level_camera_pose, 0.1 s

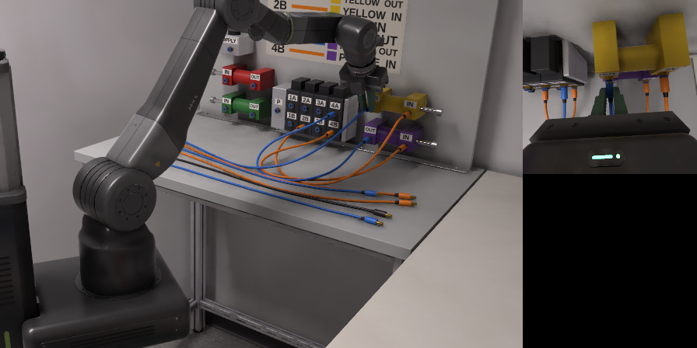R 291 411 1589, 26 87 42, 85 0 -53, 12. Base. Camera 565, 1 36 93, 100 -4 0
R573603647526587542585500447012 B500500500

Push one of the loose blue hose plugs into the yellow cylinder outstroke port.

R574603649527587542584500446000
